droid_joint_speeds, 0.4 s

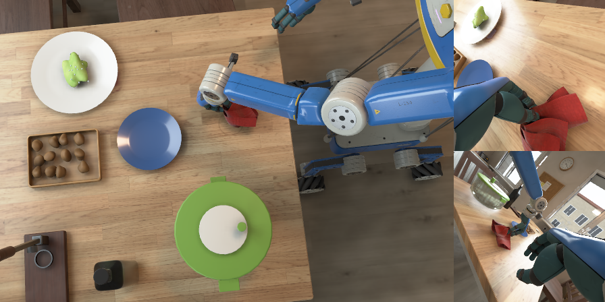R joints -25 26 -25 123 10 -31 3, 390 -127 882, 34 16 -93, 84 40 37, 31, tips 15 24 124, 21 69 125, 4 70 125. L joints 48 3 -37 34 32 -67 14, 578 46 782, -51 14 -85, -82 22 53, 1, tips 15 -37 126, 22 -53 126, 4 -54 127. Torso joints 750. Base. Camera 620 470 2160, -2 -21 -98, -99 11 0

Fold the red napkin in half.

[0.00, 0.00, 0.00, 0.00, 0.01, 0.00, 0.00, 0.68, 0.000, 0.000, 0.000, 0.000, 0.000, 0.000, 0.000, 0.000, 0.000, 0.01, -0.01, 0.00, -0.04, 0.01, 0.01, -0.02, 0.82, -0.001, 0.030, 0.000, 0.000, -0.028, 0.002, 0.000, -0.022, 0.001, 0.000, 0.000, 0.000, 0.000]
